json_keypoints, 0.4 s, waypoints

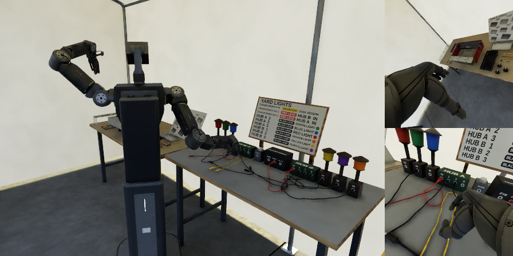R 116 -574 895, 42 27 -87, 52 -85 -1, 15, tips 14 20 91, 14 58 92, 6 37 63, -8 34 55, -18 33 50. L 478 305 1435, 0 0 -100, -100 0 0, 81, tips 13 10 103, 18 -89 104, 3 -90 105, -11 -90 102, -24 -88 86. Base. Camera -1462 -54 1570, 95 -16 -28, -16 -99 0
{"right": {"points": [66.0, -606.3, 998.5, 107.3, -559.0, 894.8, 125.5, -588.6, 894.4], "thumb": [14.3, 20.3, 90.8], "index": [14.4, 58.4, 91.9], "middle": [5.7, 36.7, 62.6], "ring": [-8.5, 33.9, 55.3], "little": [-17.5, 32.5, 49.8]}, "left": {"points": [478.5, 305.0, 1555.0, 428.1, 304.9, 1435.0, 528.7, 305.0, 1435.0], "thumb": [12.7, 10.4, 103.3], "index": [17.7, -89.1, 104.2], "middle": [3.3, -89.5, 105.2], "ring": [-10.6, -90.1, 102.1], "little": [-23.6, -87.9, 85.7]}, "base": [0.0, 0.0, 0.000]}

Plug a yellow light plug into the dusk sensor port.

{"right": {"points": [60.0, -603.6, 994.3, 73.9, -542.5, 890.5, 104.3, -559.1, 890.6], "thumb": [14.3, 19.9, 90.7], "middle": [5.7, 36.7, 62.7], "little": [-17.4, 32.5, 49.8]}, "left": {"points": [478.5, 304.8, 1555.0, 428.2, 304.8, 1435.0, 528.8, 304.8, 1435.0]}, "base": [0.1, 0.0, 0.000]}
